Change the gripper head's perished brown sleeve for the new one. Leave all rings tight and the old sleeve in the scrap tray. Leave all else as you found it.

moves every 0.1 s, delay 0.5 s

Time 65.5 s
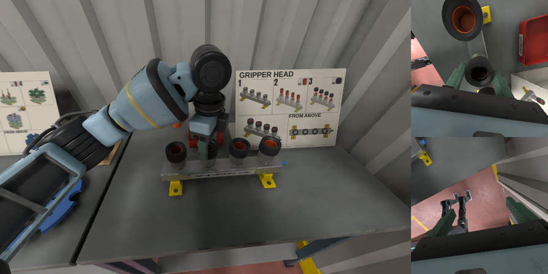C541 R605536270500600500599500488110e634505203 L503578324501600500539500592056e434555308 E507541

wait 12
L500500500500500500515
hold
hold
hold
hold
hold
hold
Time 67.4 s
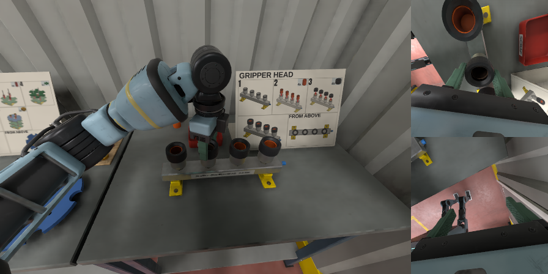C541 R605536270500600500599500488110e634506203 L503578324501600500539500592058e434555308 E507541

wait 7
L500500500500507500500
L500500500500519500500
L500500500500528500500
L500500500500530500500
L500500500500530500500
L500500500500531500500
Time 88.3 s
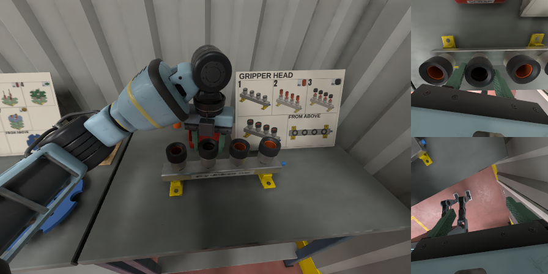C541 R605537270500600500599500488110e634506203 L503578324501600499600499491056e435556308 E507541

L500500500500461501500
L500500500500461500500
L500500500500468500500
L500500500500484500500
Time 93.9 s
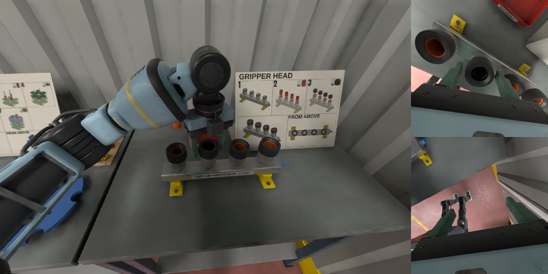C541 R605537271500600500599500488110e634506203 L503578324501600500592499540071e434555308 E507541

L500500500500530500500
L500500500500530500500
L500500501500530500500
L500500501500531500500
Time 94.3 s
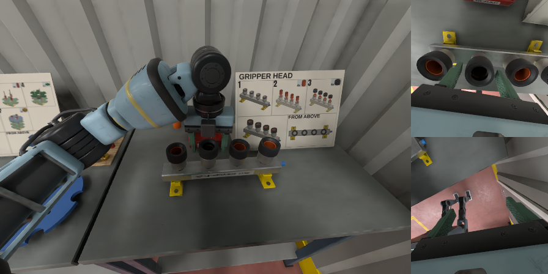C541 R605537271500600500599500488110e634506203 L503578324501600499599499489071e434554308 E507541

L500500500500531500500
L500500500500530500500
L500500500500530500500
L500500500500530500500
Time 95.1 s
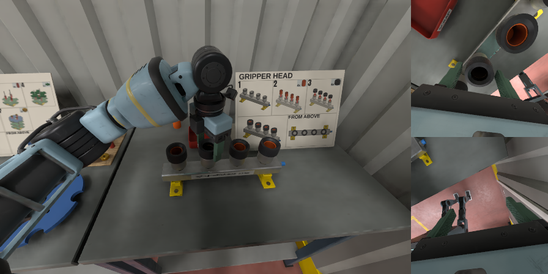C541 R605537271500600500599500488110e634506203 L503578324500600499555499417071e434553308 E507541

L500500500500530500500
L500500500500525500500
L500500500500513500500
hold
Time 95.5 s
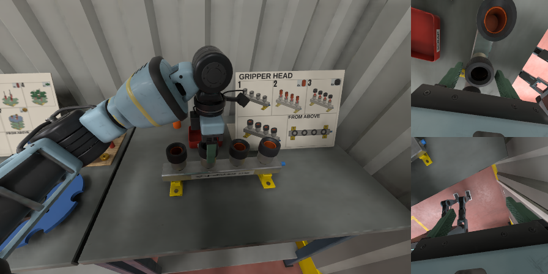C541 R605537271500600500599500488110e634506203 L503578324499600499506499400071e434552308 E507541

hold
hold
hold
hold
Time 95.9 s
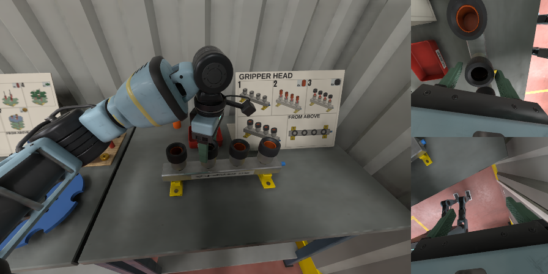C541 R605537271500600500599500488110e634506203 L503578324499600499464499407071e434552308 E507541

hold
L500500500500500500492
hold
L500500500500500500492
L500500500500500500492
L500500500500500500492
hold
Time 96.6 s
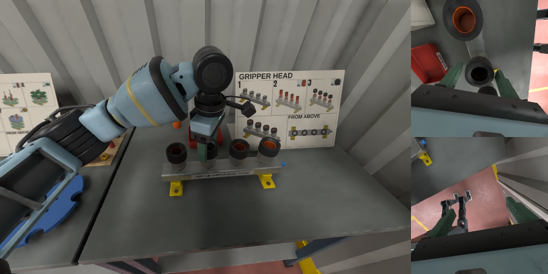C541 R605537271500600500599500488110e634506203 L503578324499600499461499408071e434552308 E507541

L500500500500500500492
hold
hold
hold
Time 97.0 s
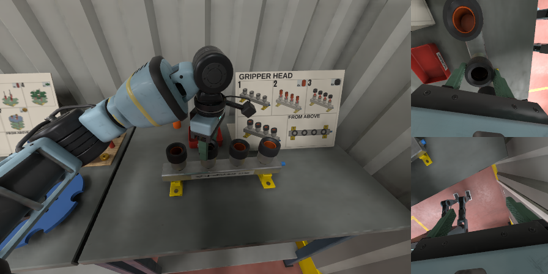C541 R605537271500600500599500488110e634506203 L503578324499600499461499408057e434552308 E507541

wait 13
L500500500500493500500
L500500500500477500500
L500500500500465500500
L500500500500461500500
L500500500500460500500
L500500500500460500500
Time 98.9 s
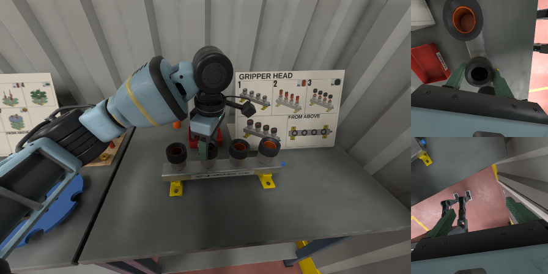C541 R605537271500600500599500488110e634506203 L503578324499600499461499408056e434552308 E507541

L500500500500460500500
L500500500500460501500
L500500500500460501500
L500500500500461500500
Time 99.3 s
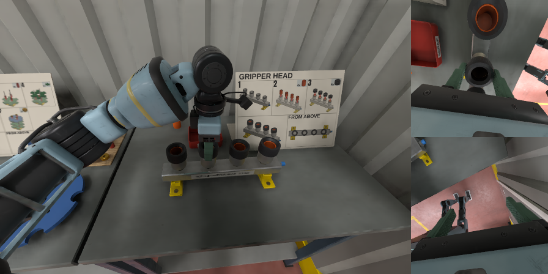C541 R605537271500600500599500488110e634506203 L503578324499600499505499400056e434553308 E507541

L500500500500461500500
L500500500500460500500
L499500500500460500500
L499500500500461500500
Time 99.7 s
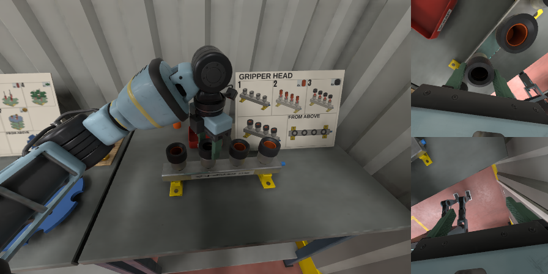C541 R605537271500600500599500488110e634506203 L503578324500600498561499421056e435555308 E507541

L500500500500461500500
L500499500500461501500
L500499500500460501500
L500500500500461500500
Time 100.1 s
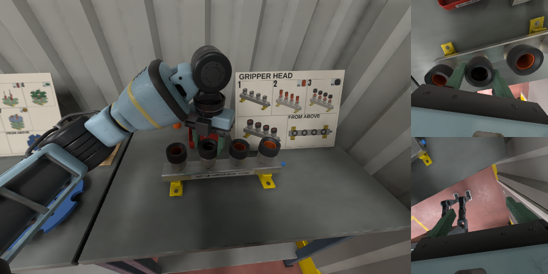C541 R605537271500600500599500488110e634506203 L503578324500600498595499469056e435556308 E507541

L500500500500461500500
L500500500500461500500
L500500500501460500500
L500500500501468500500
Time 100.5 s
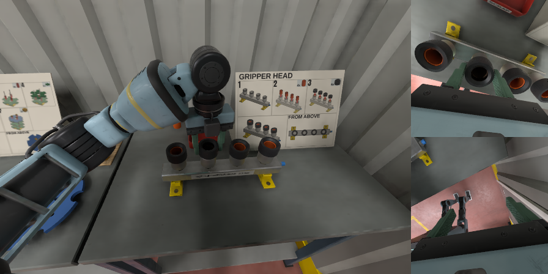C541 R605537271500600500599500488110e634506203 L503578324501600499596499528056e435556308 E507541

L500499500500484500500
hold
L500500500
L500500500500500500500
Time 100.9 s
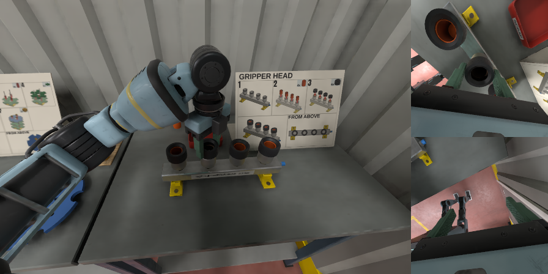C541 R605537271500600500599500488110e634506203 L503578324501600499564500577056e435556308 E507541

hold
hold
hold
L500499500e498495501
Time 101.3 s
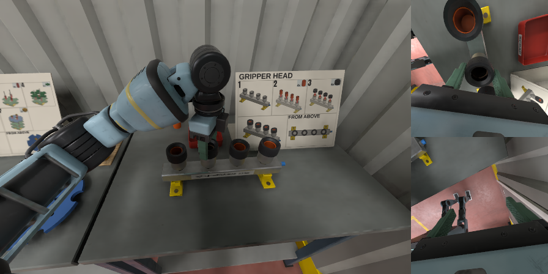C541 R605537271500600500599500488110e634506203 L503578324501600500539499592056e435556308 E507541

hold
L500499500e498494500
L500499500
L500499500e497494500
L500500500
L500498500e498493501
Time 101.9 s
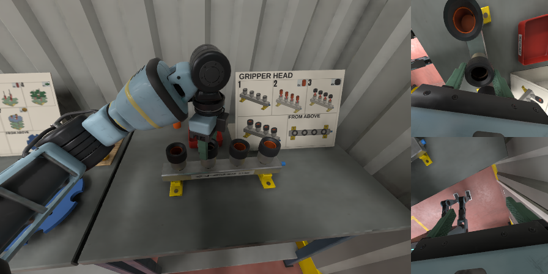C541 R605537271500600500599500488110e634506203 L503578324501600500539499592056e434555308 E507541

L500498500
Le498494500
hold
L500499500
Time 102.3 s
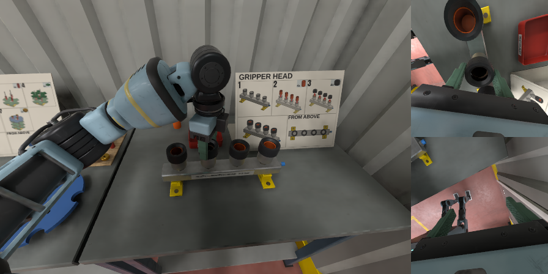C541 R605538271500600500599500488110e635506203 L503578325501600500539499592056e434554308 E507541

hold
hold
hold
hold
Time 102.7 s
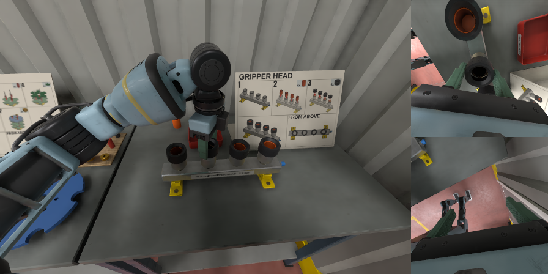C541 R605537271500600500599500488110e634506203 L503577325501600500539499592056e433551308 E507541

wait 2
L500494500500500500490e498490501
L500488500
L500486500e499484500
L499486499500502500500e497482499
L495491493500508500500e492484499
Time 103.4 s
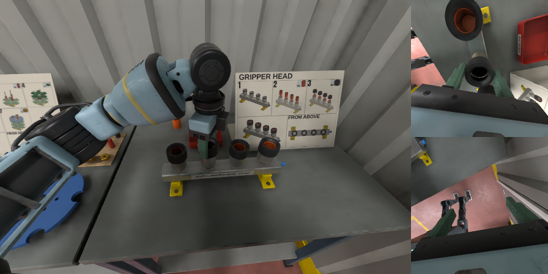C541 R605538271500600500599500488110e635506203 L503577325501600500539499592056e433551308 E507541

L492495485500514500500e487486498
L490496482500517501500e486486498
L490496482500518501500e486484497
L488501480499518501500e483488496
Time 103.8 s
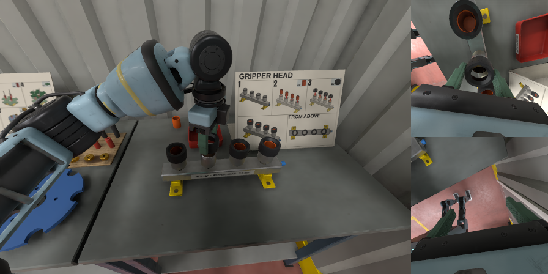C541 R605537270500600500599500488110e634506203 L503572324501600501539499592056e432545308 E507541

L486499479500519500500e480486495
L483504478499519500500e478490495
L483503477499518500500e479490494
L484500478500518500500
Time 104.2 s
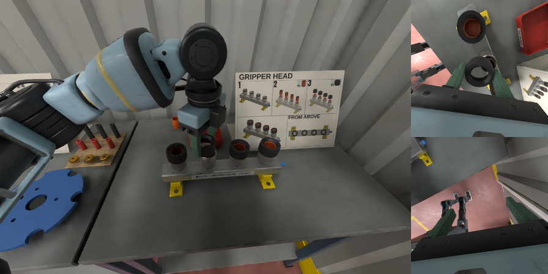C541 R605537271500600500599500488110e635506203 L500570319501600501555499584056e427539308 E507541

L485503478500518500500
L486510480499518500500
L487515483499518500500
L488517484499518500500
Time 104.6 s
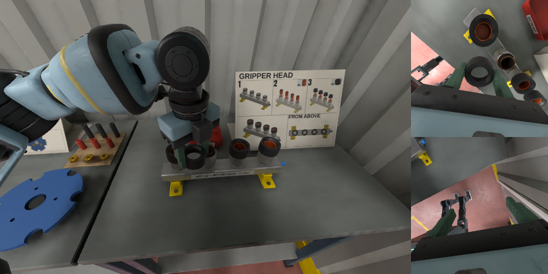C541 R605537270500600500599500488110e634506203 L493570309500600500578500562056e419533306 E507541

L489519484500518500500
L493526489500518500500
L496535494500518501500e495519500
L498539497500517501500
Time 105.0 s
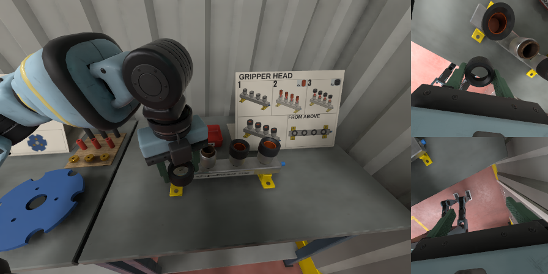C541 R605537271500600500599500488110e634506203 L486573300501600500592499539056e412534304 E507541

L498539497500517500500
L498534498500516499500
L499528500500513500500
L500516500500507500500
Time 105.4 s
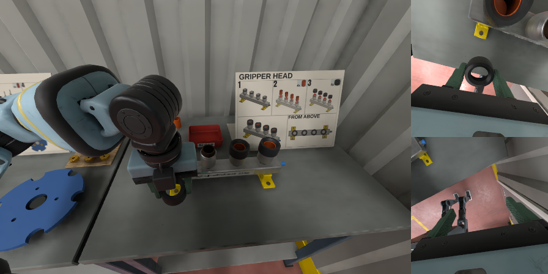C541 R605537271500600500599500488110e635506203 L483584294500600500599500512056e407541303 E507541

hold
hold
L500500500500500500500
L500502500
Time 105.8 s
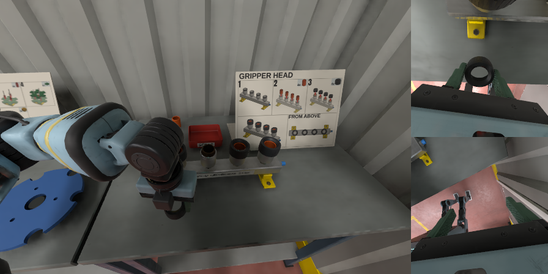C541 R605537270500600500599500488110e634506203 L482598293500600500599500489056e405550302 E507541

L500511500
L500518499
L500513499
L500505500
hold
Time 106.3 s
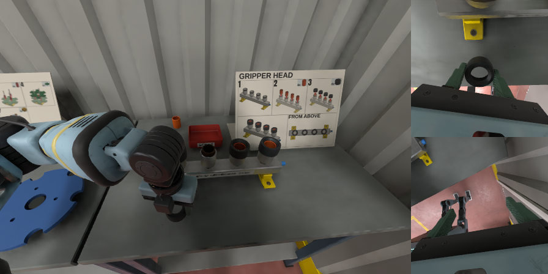C541 R605537270500600500599500488110e634506203 L482602293500600500599500483056e405552302 E507541

hold
hold
L500501500
L500502500
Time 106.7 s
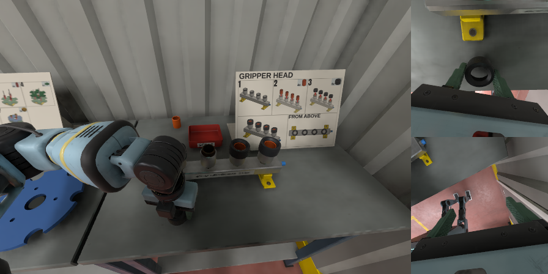C541 R605537270500600500599500488110e634506203 L482607293500600500599500483056e405555302 E507541

L500503500
L500503500
L500503500
L500504500
L500504500
L499503500
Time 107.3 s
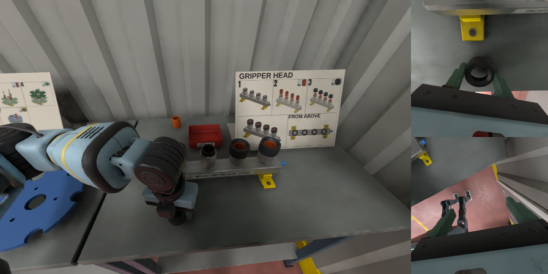C541 R605537270500600500599500488110e634506203 L482608293500600500599500483056e405556302 E507541

L499503500
L500500500
hold
hold
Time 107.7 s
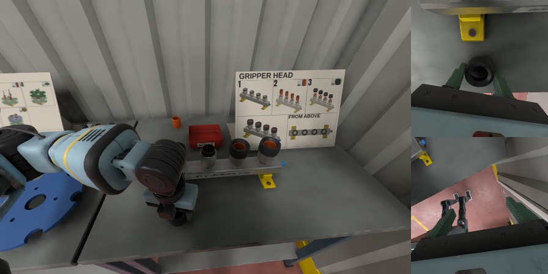C541 R605537270500600500599500488110e634506203 L482610293500600500599500483056e405557302 E507541

hold
hold
hold
L500500500500500500514
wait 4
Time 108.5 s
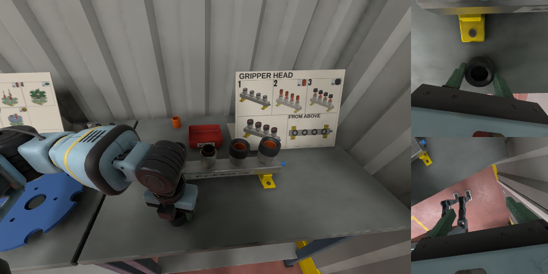C541 R605537270500600500599500488110e634506203 L482610293500600500599500483056e405557302 E507541

hold
L500481500
L501461500500501500494
L502452501501501500500
L502453503
L502453504
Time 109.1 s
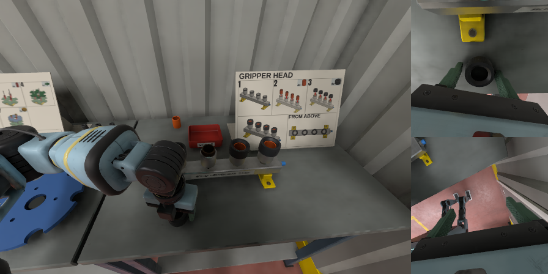C541 R605537270500600500599500488110e634506203 L482610293500600500599500483070e405557302 E507541

L503455505499500500494e506472501
L508464510e509472501
L513474516e512472501
L516479520
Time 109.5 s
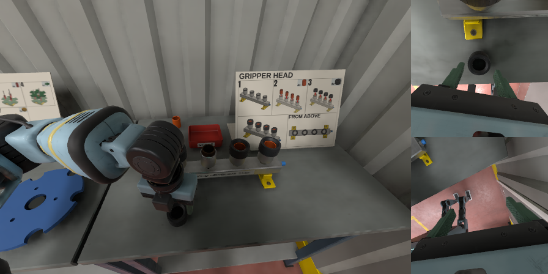C541 R605537270500600500599500488110e634506203 L482596293501600500598500482064e406550303 E507541

L517480522500500500496
L518487525
L519495529
L520500530
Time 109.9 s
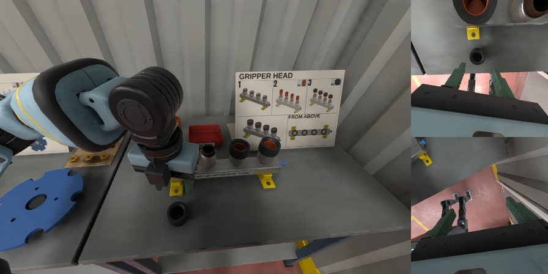C541 R605537271500600500599500488110e634506203 L483579295501600500598499482058e409538303 E507541

L519501529e521497503
Re500502500 L516503525
L512506520e513501502
Re498505501 L509511517
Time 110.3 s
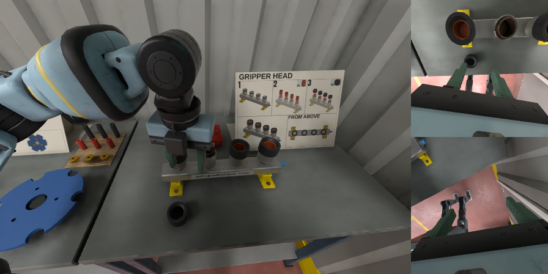C541 R605537271500600500599500488110e634506203 L490570304500600500598499482054e416532305 E507541

L509504517e510499501
L505507509
L503499504
hold
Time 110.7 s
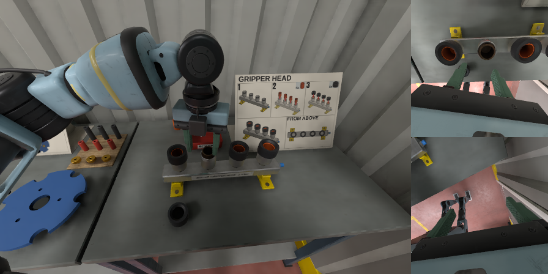C541 R604534267500600500599500488110e634502199 L498566314501600500598499482054e424528302 E507541

hold
L499507499501500500503
L499513499501500500494
L499514499
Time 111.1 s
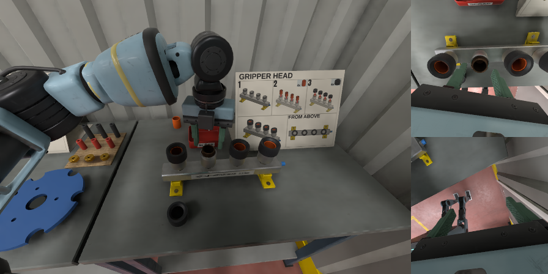C541 R605537271500600500599500488110e634506203 L503573324500600500598500482054e429533307 E507541

L500510499
L500505500
hold
hold
